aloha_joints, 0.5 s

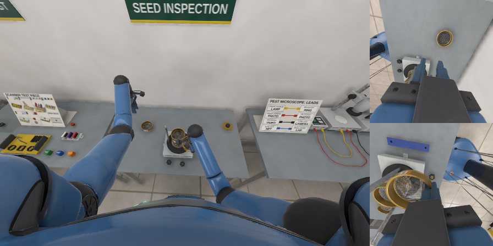R joints -29 8 105 0 -113 97, 427 -26 1011, 0 0 -100, -93 -38 0, 5. L joints 17 47 59 0 -107 73, 660 387 1108, -1 -1 -100, 100 0 -1, 30. Torso joints 834. Base. Camera 104 5 1750, 58 4 -81, 6 -100 0
[0.288, 0.824, 1.030, 0.003, -1.864, 1.281, 0.32, -0.503, 0.142, 1.833, -0.003, -1.974, 1.686, 0.05, 0.834, 0.000, 0.000, 0.000]

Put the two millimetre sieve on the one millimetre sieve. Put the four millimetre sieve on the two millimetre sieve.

[0.296, 0.971, 0.790, -0.002, -1.760, 1.314, 0.32, -0.600, 0.353, 1.520, 0.004, -1.869, 1.786, 0.00, 0.834, 0.000, 0.000, 0.000]
